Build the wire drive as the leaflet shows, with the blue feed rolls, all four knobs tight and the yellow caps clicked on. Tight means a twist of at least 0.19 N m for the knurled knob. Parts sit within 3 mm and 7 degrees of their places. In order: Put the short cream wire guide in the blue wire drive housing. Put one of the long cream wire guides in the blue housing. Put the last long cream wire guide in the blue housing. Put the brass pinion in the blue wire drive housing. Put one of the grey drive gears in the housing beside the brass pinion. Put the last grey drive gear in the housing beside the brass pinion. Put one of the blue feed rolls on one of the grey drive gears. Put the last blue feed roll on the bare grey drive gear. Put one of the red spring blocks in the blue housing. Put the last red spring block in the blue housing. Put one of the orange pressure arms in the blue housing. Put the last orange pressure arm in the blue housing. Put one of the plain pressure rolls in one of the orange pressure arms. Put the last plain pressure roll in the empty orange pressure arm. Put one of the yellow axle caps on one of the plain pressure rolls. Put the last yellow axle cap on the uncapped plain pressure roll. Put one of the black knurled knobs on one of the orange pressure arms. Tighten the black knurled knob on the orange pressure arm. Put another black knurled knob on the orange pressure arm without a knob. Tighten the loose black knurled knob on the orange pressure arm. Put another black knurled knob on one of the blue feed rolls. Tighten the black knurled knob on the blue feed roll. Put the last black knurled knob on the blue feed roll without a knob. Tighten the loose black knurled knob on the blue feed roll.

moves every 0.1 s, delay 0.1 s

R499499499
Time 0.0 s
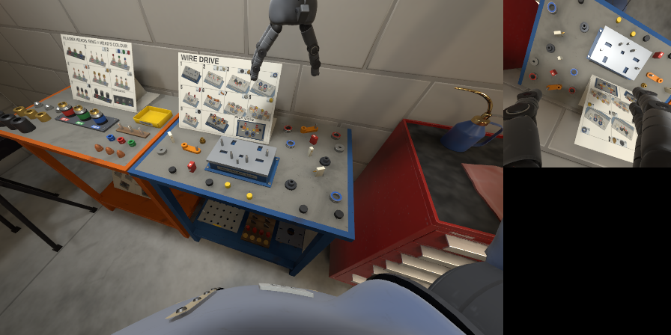C551 R525558386500600500400500493152t500408677i515590678m485590678e619468331

B496503499
B487509497
B475518495
B464526493
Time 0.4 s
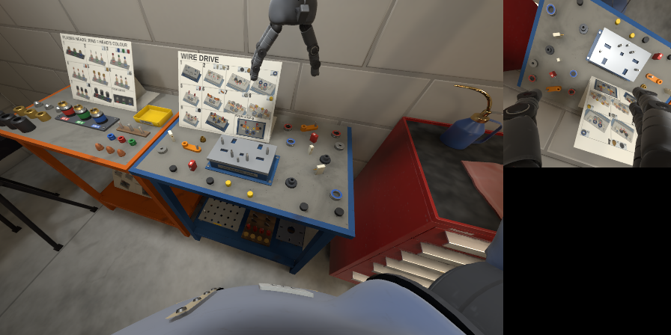C552 R524558386500600500400500493152t500408677i515590678m485590678e618468331

B457531491
B453534489
R500500501 B453534489
B458531491
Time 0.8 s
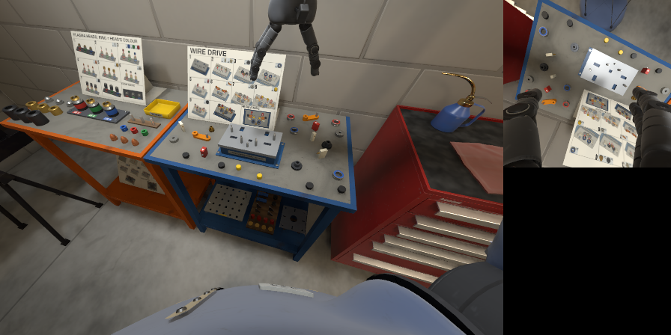C551 R525557386500600500400500493152t500408677i515590678m485590678e620468334

B466525493
B477516495
B489507497
hold
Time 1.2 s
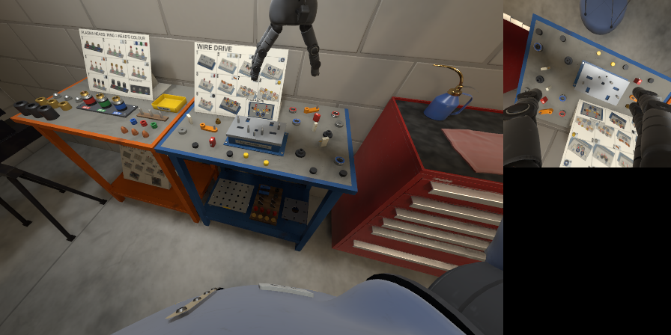C551 R525557387500600500400500493152t500408677i515590678m485590678e620468333

hold
hold
hold
hold
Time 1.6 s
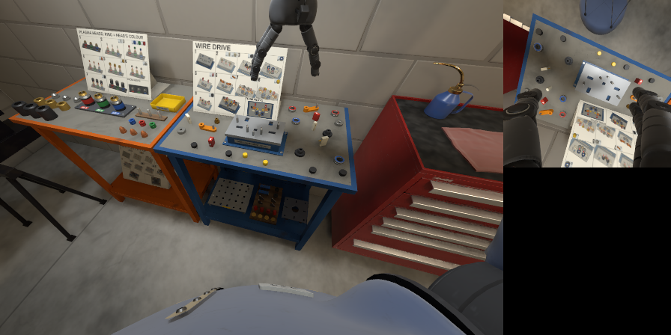C551 R525558386500600500400500493152t500408677i515590678m485590678e618468331

hold
hold
R503503501t500504500i500496500m500496500e503501499
R507509503500501500500t500512500i500488500m500488500e504499496
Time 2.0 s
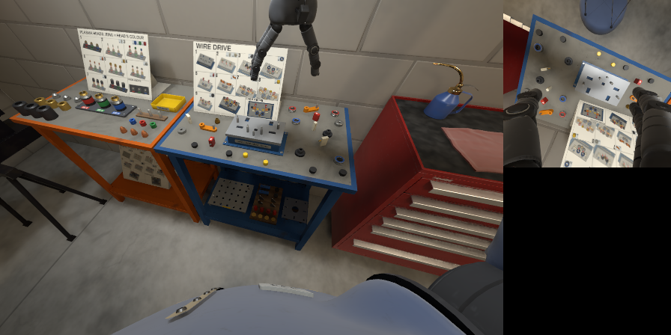C551 R525558386500600500400500493152t500408677i515590678m485590678e619468331

R513517507500502500500e506496493
R520525512500503500500t500510499i500490499m500490499e505492490
R528533518501503500500t500508499i500490499m500490499e506492489
R535537522501504500500t500507500i500489500m500489500e513505495
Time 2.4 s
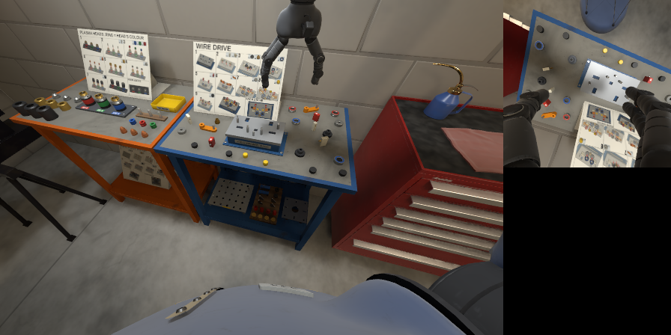C551 R532567391500600499400500496131t500422677i515576678m485576678e620466328

R540539523501504500500t500506500i500488500m500488500e520520503
R543541524501504500500t500506500i500487500m500487500e524528507
R544544524501505500500t500507500i500488500m500488500e524530508
R544545523501505500500t500508500i500488500m500488500e524533509
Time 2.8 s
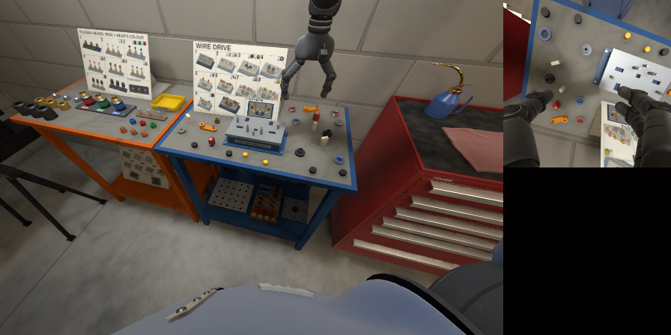C551 R549584401500600499400500502108t500430677i515561678m485561678e626471328

R540543521501504500500t500508500i500488500m500488500e524537510
R533540518501503499500t500509500i500488500m500488500
R525535516501503499500t500509500i500488500m500488500
R517529514t500510500i500488500m500488500
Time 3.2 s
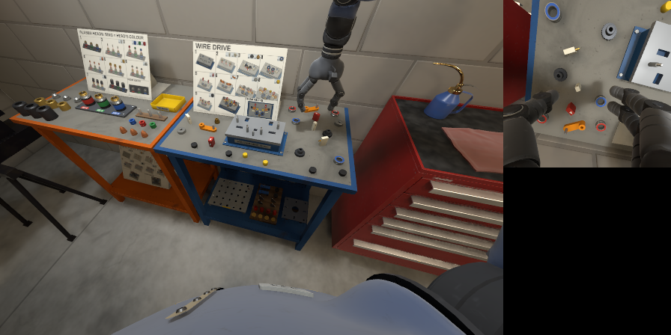C551 R565603410500600499400500508084t500440677i515547678m485547678e635484331

R511524509501502500500t500510500i500488500m500488500
R506520504t500511500i500488500m500488500
R502513501t500512500i500488500m500488500
R500506499t500512500i500490500m500490500e503511504
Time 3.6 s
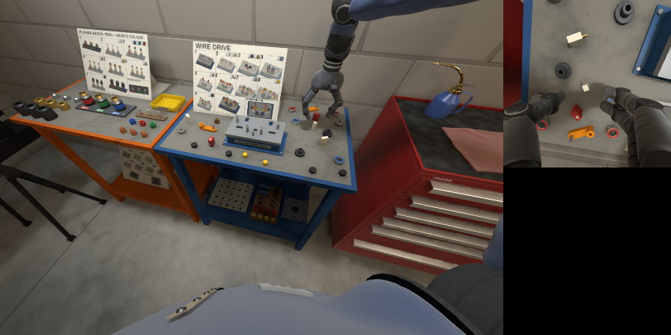C551 R570613414500600499401500510057t500453677i515533678m485533678e637491334

R499501499t500512500i500495500m500495500e503509503
Rt500512500i500497500m500497500
Rt500512500
Rt500505499i500494499m500494499
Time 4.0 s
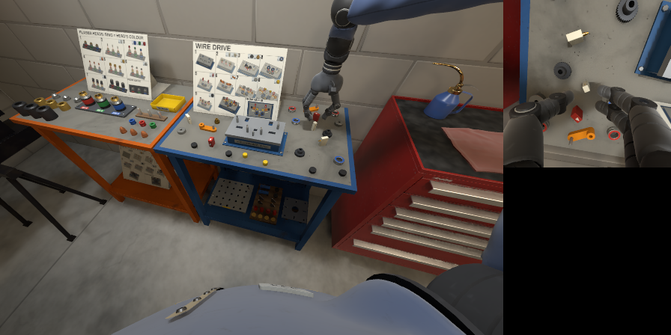C551 R570614414500600500401500510035t500468677i515526678m485526678e638494335

Rt500503500i500499500m500499500
R499499499t500506498i500496499m500496499
R498498498t500513496i500492497m500492497
Rt500501500i500502500m500502500
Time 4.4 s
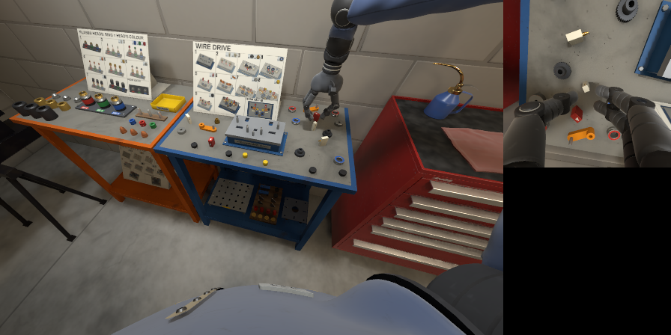C551 R570615414500600500401500510025t500475676i515522677m485522677e638494335

Ri500504501m500504501
hold
hold
hold
R500504498
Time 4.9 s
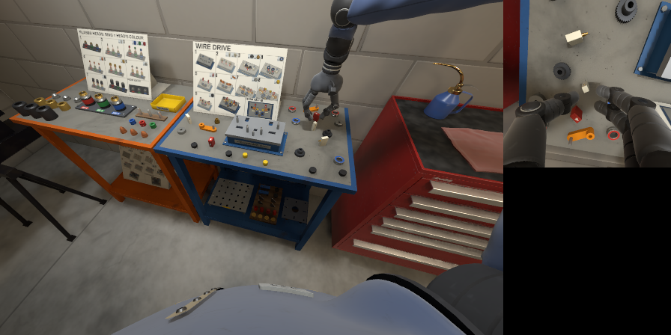C551 R570614414500600500401500510027t500474676i515524678m485524678e638494335

R502510499501501499500
R503515499501502499500
R502516499500502500500
R501512499
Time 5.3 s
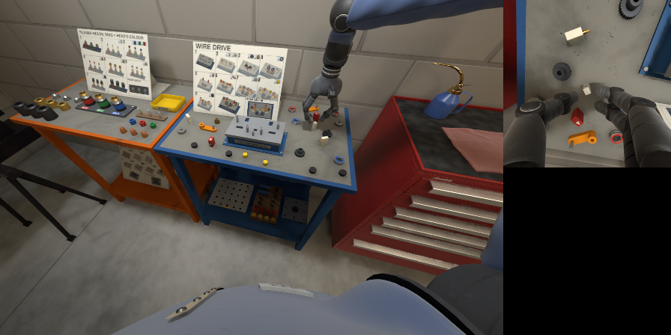C551 R570617414501600500401500511027t500474676i515524678m485524678e638496336

R499506499
hold
hold
R499499499
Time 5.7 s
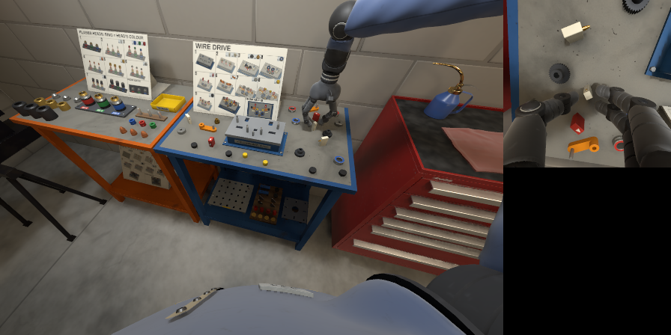C551 R571622413500600500401500513027t500474676i515524678m485524678e639498337

R500499499t500504500i500496500m500496500
hold
Ri500496500m500496500
Rt500504500i500496500m500496500
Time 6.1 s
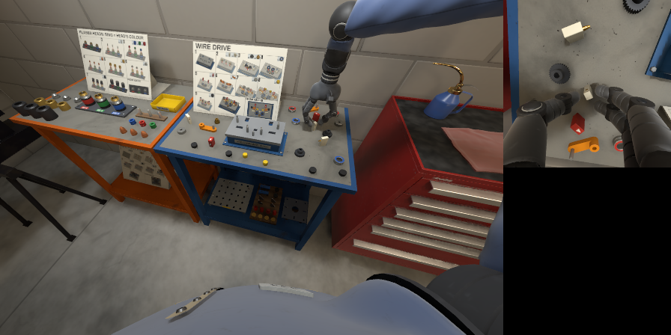C551 R571623413500600500401500512024t500476676i515523678m485523678e639498337

Rt500504500i500496500m500496500
Ri500496500m500496500
Rt500504500i500496500m500496500
Rt500504500i500496500m500496500
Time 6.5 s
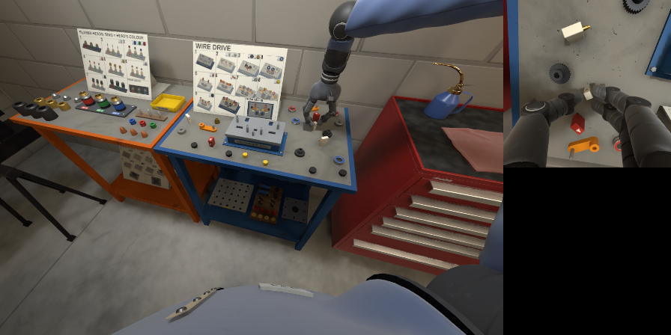C551 R571622413500600500401500512013t500481676i515517678m485517678e639498337

Ri500496500m500496500
Rt500504500i500496500m500496500
Rt500504500i500495500m500496500
Rt500499500i500501500m500496500
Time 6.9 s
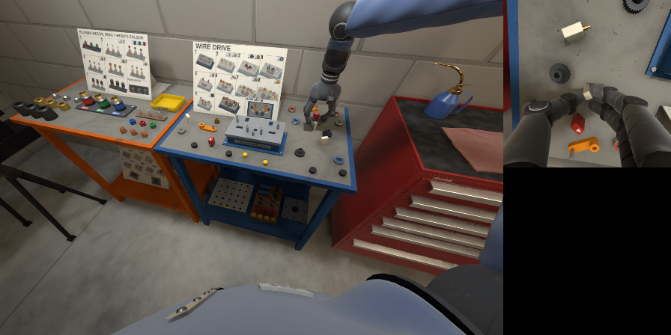C551 R571622413500600500401500512006t500485676i515514678m485513678e639498337

Rm500495500
Rt500503499i500497499m500499500
Rt500509497i500492497m500496498
Rt500514495i500488496m500493496
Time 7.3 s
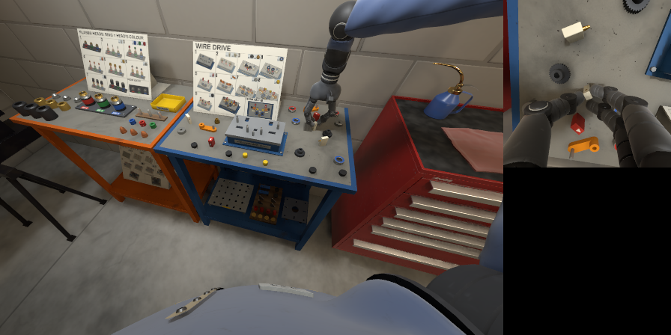C551 R571622413500600500401500512004t500485676i515514678m485508678e639498337

Rt500514494i500487495m500492496
Rt500512495i500486495
Ri500484494
R499497499
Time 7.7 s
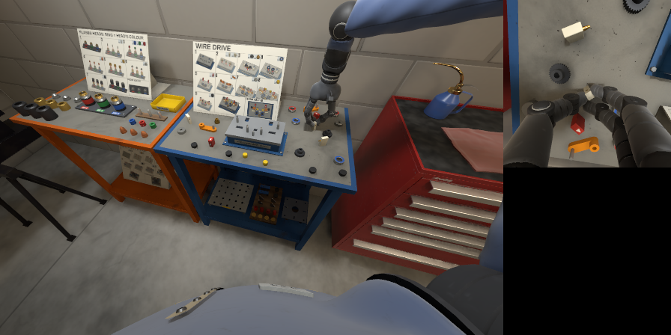C551 R571623413500600500401500512000t500489675i515514679m485503675e639498337

R499494499
R499490499
R499485499e499493497
R500480498
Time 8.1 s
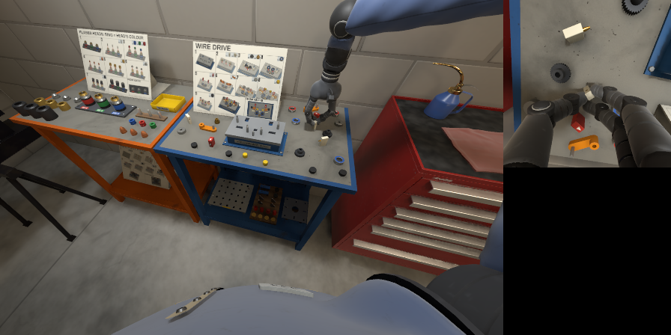C551 R571621413500600500401500512000t500489675i515514679m485503675e639498336

R499474498
R499475499
R500481499
R500489499
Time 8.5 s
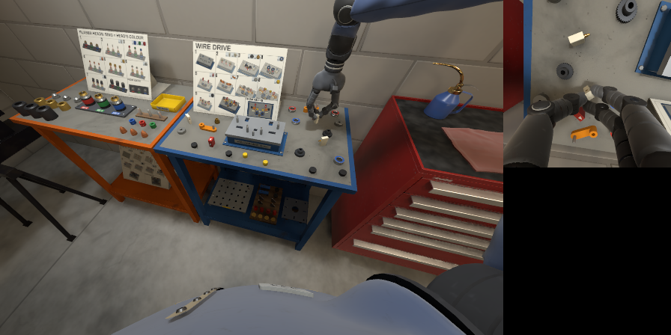C551 R571612413500600500401500512000t500489675i515514679m485503675e639493334

R500495499
hold
hold
R492494497501498500500
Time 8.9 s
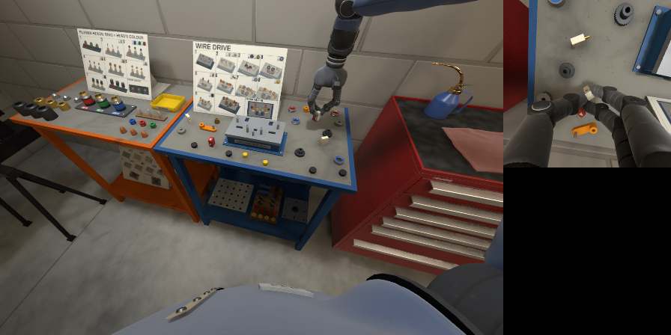C551 R571609413500600500401500512000t500489675i515514679m485503675e639492333

R483488493501494500500e495493500
R469478488502489500500e490486500
R456471483503484501500e486482500
R445472482503480502500e482482502
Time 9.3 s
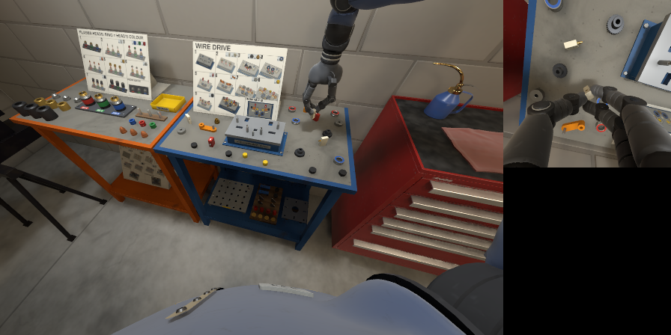C551 R565605411500600502400500504000t500489675i515514679m485503675e637488333

R440479481503478502500e478485506
R438488480503478502500t500510496i500483493e477491510
R437495479502477503500e477495513
R438498479502477504500e477498514
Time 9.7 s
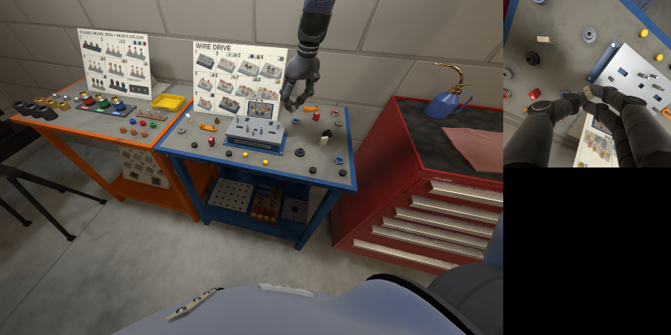C551 R538596403496600507405498470000t500489676i515514679m485503675e628480335

R439498481502478504500e476498514
R444502484502480504500e476501514
R452507487501483503500e479504515
R466515491501488503500e485510515
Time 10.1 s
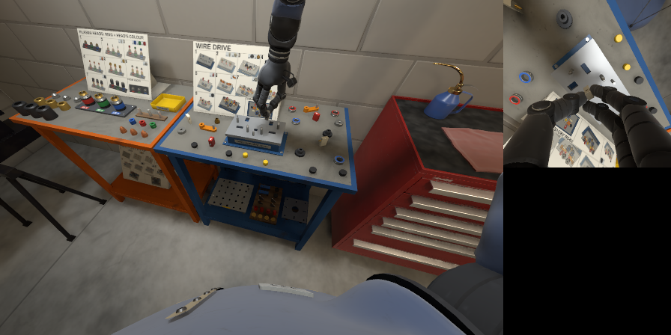C551 R516596396491599507417496445000t500489676i515514679m485503675e616478341

R478521495501492502500
R491519497
R498513499500499501500
R501505499
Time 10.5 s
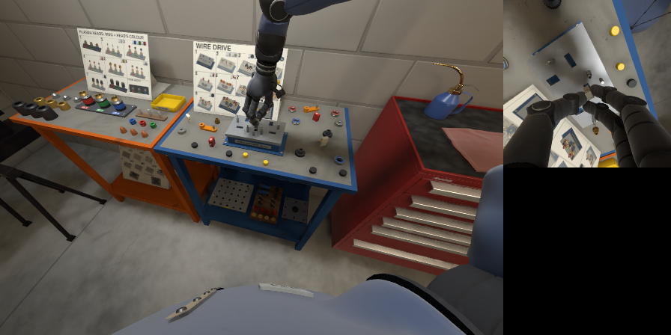C551 R506605394488599507425495434000t500489676i515514679m485503675e610482346

hold
hold
hold
R497497500
R496496500
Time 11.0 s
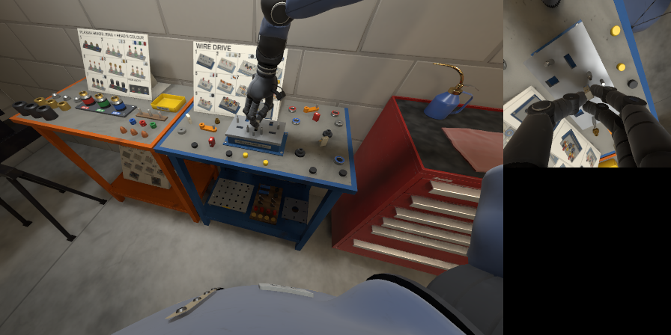C551 R506606394487599507425495434000t500489676i515514679m485503675e611483346

R497499499
R498502498501500499500
R499502499
R499500499
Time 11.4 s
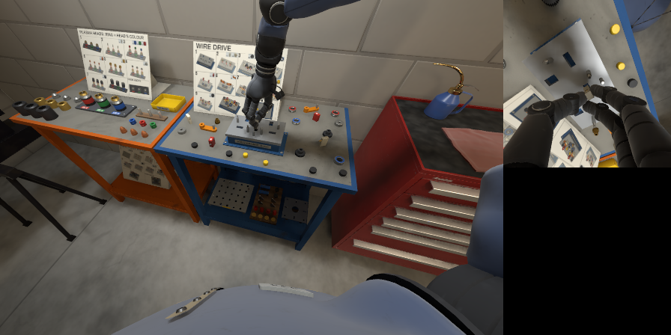C551 R505606394488599507425495434000t500489676i515514679m485503675e610483347

hold
hold
R499501499500500501500
R499503500
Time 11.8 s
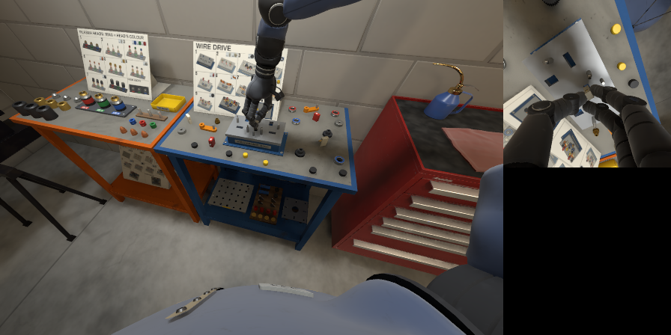C551 R505606394488599507425496434000t500489676i515514679m485503675e610483347

R499504499
R500503499
R500501498
R501501497
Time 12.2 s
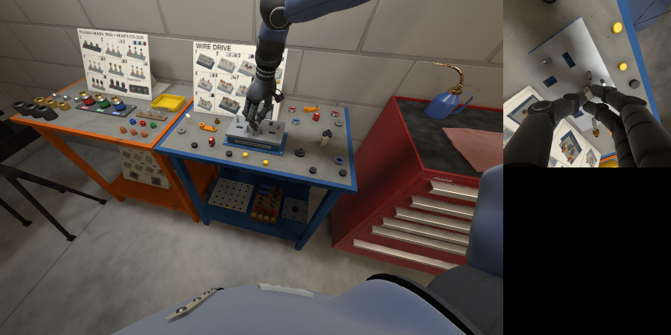C551 R505608394487599507425495434000t500489676i515514679m485503675e610484347

R501501496t500509496i500482492
R501501497
R500501500497500498500
R498501502493500496500
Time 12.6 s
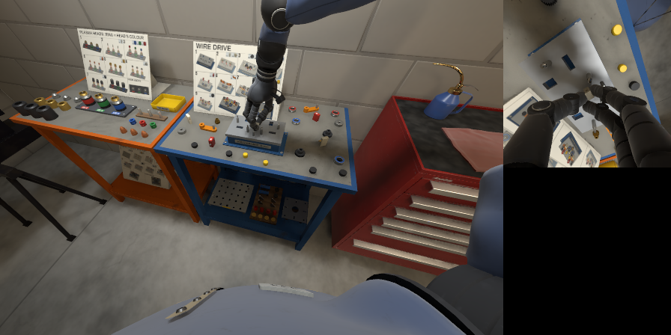C551 R506608394487599507425495434000t500489676i515514679m485503675e611485347

R496502504490500495500e473499511
R495503504490500494500
R496503503491500495500
R496504502493500497500
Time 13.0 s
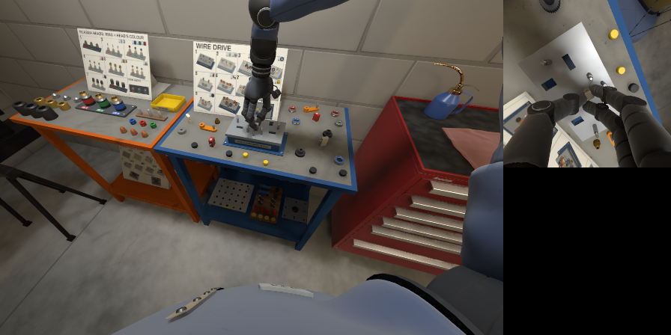C551 R505610395494600493424491435000t500489676i515513679m485503675e602484351

R498503502495500498500
R498503501497500498500
hold
R498502499500500499500
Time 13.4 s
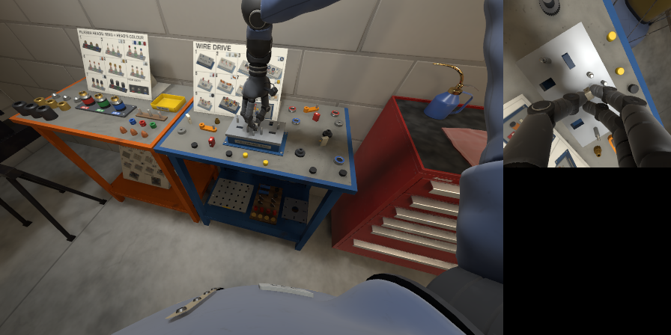C551 R504611396497599487424489436000t500489675i515513678m485503675e596485354

hold
R499501499
Rt500507497i500487494m500498499
Rt500502499i500495498m500499499
Rt500499500i500501500m500501500
Rt500498500i500502500m500503500
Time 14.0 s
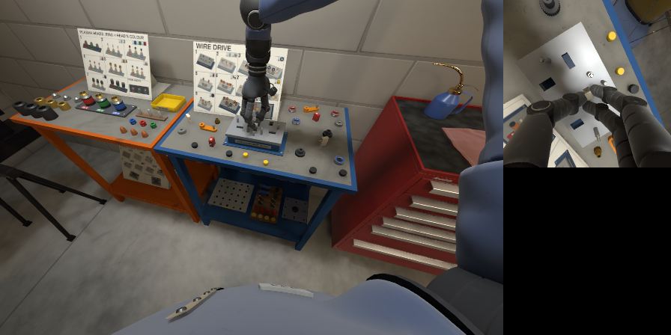C551 R504611396498599486424489436000t500488675i515514678m485503674e594485354

Rt500497500i500503500m500504500
Rt500496500i500504500m500505500
Rt500493501i500505500m500511502
Ri500503500m500511503
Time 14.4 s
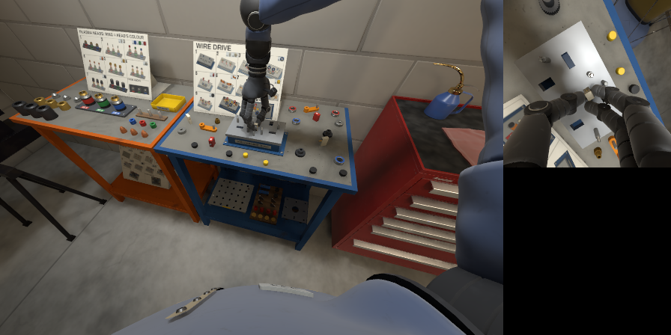C551 R504612396497599487424489436005t500485676i515518679m485507675e595485354

Ri500501500m500509503
Rm500508503
Rm500507502
Rm500507501
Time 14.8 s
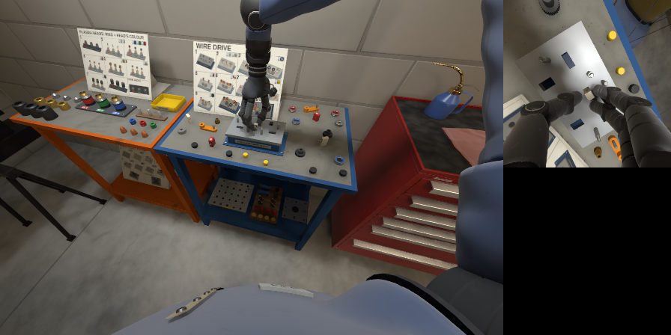C551 R504612396497599487424489436015t500480676i515520679m485516677e595485354

Rm500506501
Ri500499500
Rm500503501
hold
R499495498
R500489498m500502501
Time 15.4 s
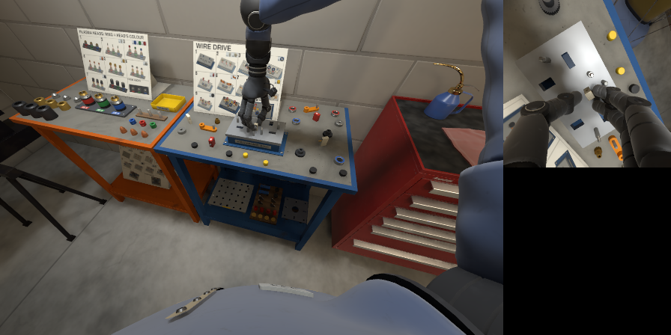C551 R504612396497599487424489436017t500480676i515519678m485520678e595485354

R501480499500499500500
R505475500500498500500
R516479499501493500500m500498499e507486489
R528488497502487499500t500496500i500504499m500501499e515486486
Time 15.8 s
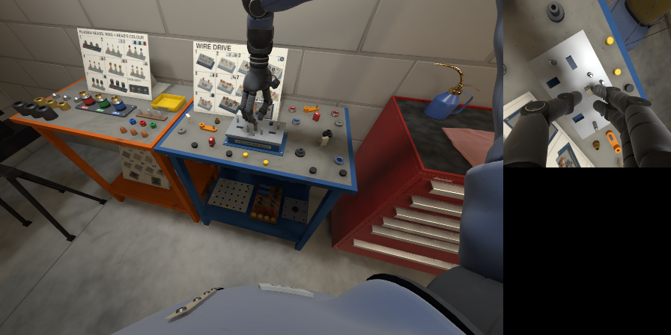C551 R505605396497599487425489435018t500480676i515519678m485522679e596482352

R542495494502480500500t500491500i500509499m500506499e524488483
R552498492503475500500i500508500e534493481
R557498491503473500500e546504481
R558498489503472500500e549507479
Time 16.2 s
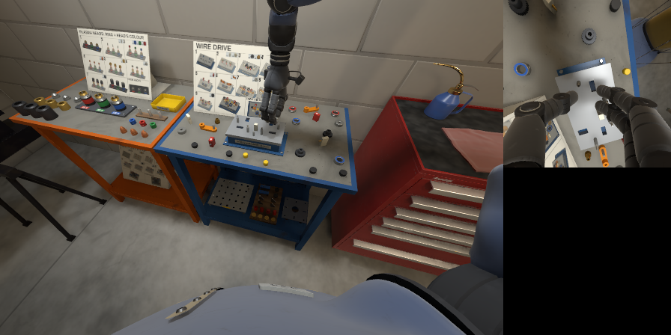C551 R526602394501600491449492414032t500472677i515526678m485527678e607476344

R559498489503471500500e547503474
R559498489504471501500e547500469
R560498490503472501500e547501466
R559498491503472501500e547507466
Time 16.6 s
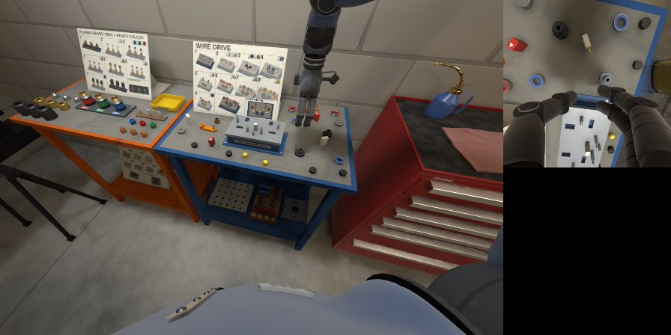C551 R551602390501600496489496401034t500471677i515527678m485528678e628477332

R552506493502475501500e548525475
R543516494502480501500e542532483
R530524496501486500500e530531493
R518524497501491500500e522533500
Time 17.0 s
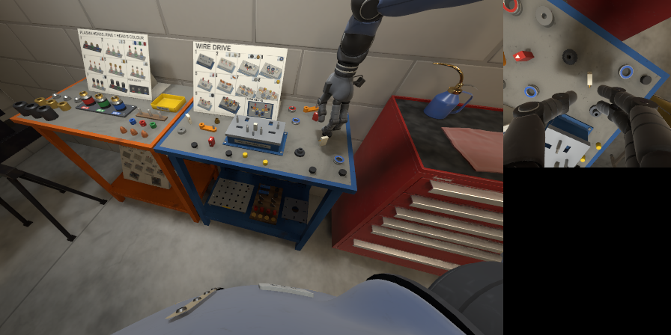C551 R571606388499600500522500403034t500471677i515527678m485528678e648485320

R507518497e513527504
R501510497
R498503498500500499500
hold
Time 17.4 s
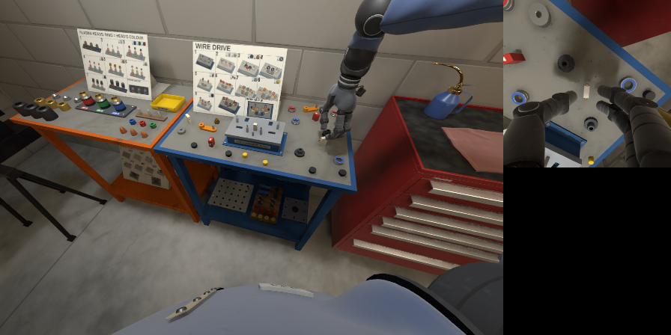C551 R575614387499600500528500404034t500471677i515527678m485528678e654494320

hold
R500499499
R500500499
R499504499
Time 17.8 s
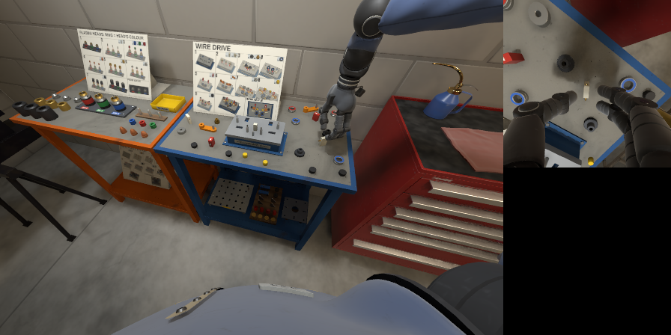C551 R575614387500600500528500404034t500471677i515527678m485528678e653494320

R498510500500501500500
R498516500
R498519500501501500500
R498514499501501500500
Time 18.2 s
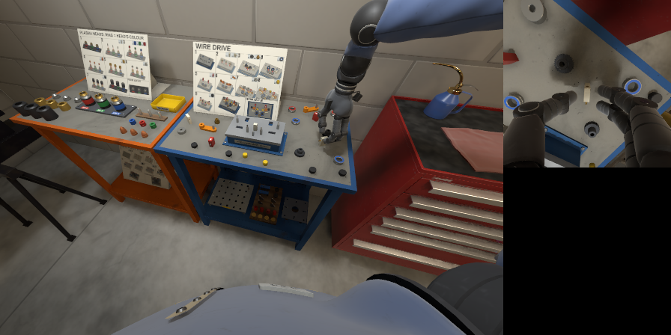C551 R574619387500600500527500404034t500471677i515527678m485528678e653496322

R499508498
hold
R500500499
Rt500504500i500496500m500496500
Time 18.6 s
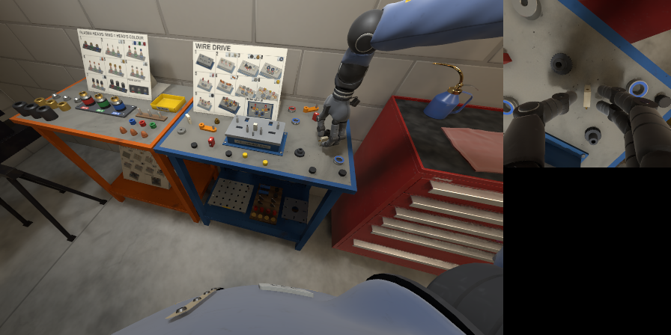C551 R574623387500600500526500404034t500471677i515527678m485528678e653499323

R499499499t500505500i500495500m500495500
Rt500505500i500495500
Rt500505500i500495500m500495500
Rt500505500i500495500m500495500
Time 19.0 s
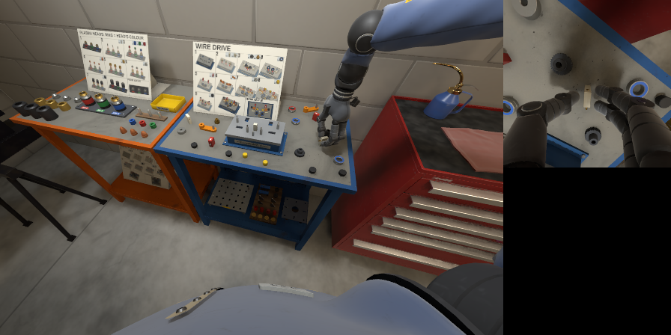C551 R574623387500600500526500404025t500475676i515523678m485524678e654499323

Rt500505500i500495500m500495500
Rt500505500i500495500m500495500
Rt500505500i500495500m500495500
Rt500505500i500495500m500495500
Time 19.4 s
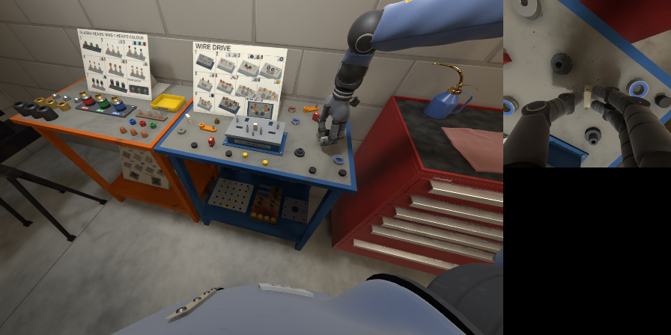C551 R574623387500600500526500404014t500481676i515517678m485518678e654499323

Rt500505500i500494500m500495500
Rt500503499i500497499m500498499
Rt500509496i500493497m500493497
Rt500515492i500488494m500489495
Rt500517492i500487494m500487495
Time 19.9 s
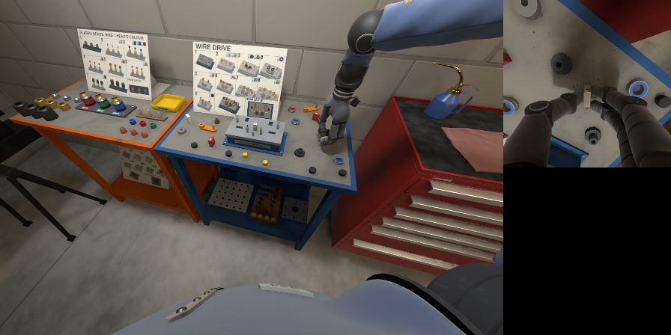C551 R574623387500600500526500404008t500484677i515514679m485515678e654499323

Ri500486494m500486494
hold
hold
Rm500487495
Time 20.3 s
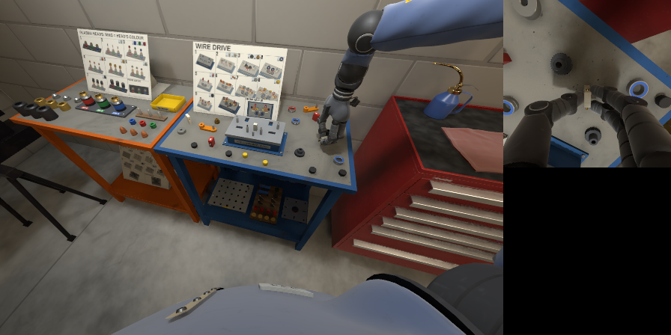C551 R574623387500600500526500404006t500485676i515514678m485515678e654499323

R499498499
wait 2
R499495498
R499492499
R499487499
R499482499e500492495
